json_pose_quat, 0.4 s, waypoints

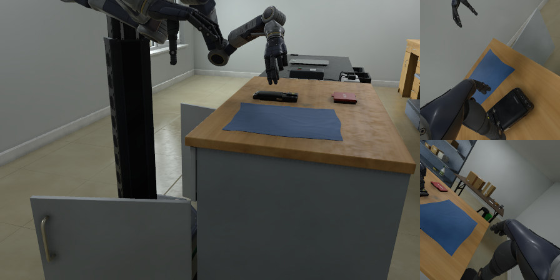R 586 -20 1055, 19 28 -94, 54 77 34, 96, tips 15 -12 123, 21 106 124, 4 106 125, -13 107 122, -28 104 102. L 362 392 923, 21 14 -97, -70 71 -5, 96, tips 15 9 124, 24 -102 125, 6 -103 125, -10 -40 66, -22 -39 60. Camera 1360 -384 1151, -83 43 -35, 46 89 1
{"right": {"position": [0.586, -0.020, 1.055], "rotation": [0.051, 0.294, 0.940, 0.166], "gripper": 0.096, "thumb": [0.015, -0.012, 0.123], "index": [0.021, 0.106, 0.124], "middle": [0.004, 0.106, 0.125], "ring": [-0.013, 0.107, 0.122], "little": [-0.028, 0.104, 0.102]}, "left": {"position": [0.362, 0.392, 0.923], "rotation": [0.123, -0.380, 0.916, 0.024], "gripper": 0.096, "thumb": [0.015, 0.009, 0.124], "index": [0.024, -0.102, 0.125], "middle": [0.006, -0.103, 0.125], "ring": [-0.010, -0.040, 0.066], "little": [-0.022, -0.039, 0.060]}}

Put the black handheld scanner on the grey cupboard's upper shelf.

{"left": {"position": [0.366, 0.397, 0.865], "rotation": [0.122, -0.366, 0.922, 0.022], "index": [0.024, -0.103, 0.125], "ring": [-0.010, -0.040, 0.065], "little": [-0.021, -0.039, 0.059]}}
